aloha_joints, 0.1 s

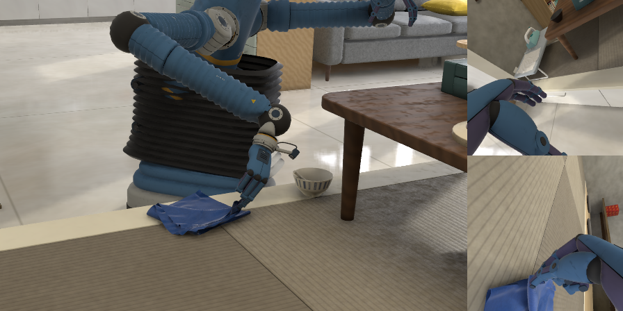R joints 69 102 -62 99 53 -79 69, 472 -930 56, -46 -14 -88, 38 -92 -5, 0, tips 17 35 144, 15 50 143, 7 35 73, -9 33 63. L joints 121 21 -58 114 62 -116 76, 703 -28 426, 0 0 -100, -100 0 0, 116, tips 15 27 139, 23 -111 142, 6 -111 142, -10 -112 137. Torso joints 9. Camera 992 -2520 749, -31 90 -32, 94 33 2
[2.108, 0.374, -1.014, 1.981, 1.089, -2.023, 1.327, 1.00, 0.015, 0.027, 0.139, 0.023, -0.111, 0.142, 0.006, -0.111, 0.142, -0.010, -0.112, 0.137, 1.206, 1.779, -1.082, 1.730, 0.924, -1.387, 1.210, 0.00, 0.017, 0.035, 0.144, 0.015, 0.050, 0.143, 0.007, 0.035, 0.073, -0.009, 0.033, 0.063, 0.009]

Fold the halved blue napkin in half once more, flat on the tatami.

[2.108, 0.373, -1.014, 1.981, 1.089, -2.023, 1.327, 1.00, 0.015, 0.027, 0.139, 0.023, -0.111, 0.142, 0.006, -0.111, 0.142, -0.010, -0.112, 0.137, 1.205, 1.775, -1.080, 1.734, 0.926, -1.402, 1.223, 0.00, 0.015, 0.040, 0.144, 0.016, 0.044, 0.141, 0.007, 0.035, 0.073, -0.009, 0.033, 0.062, 0.009]
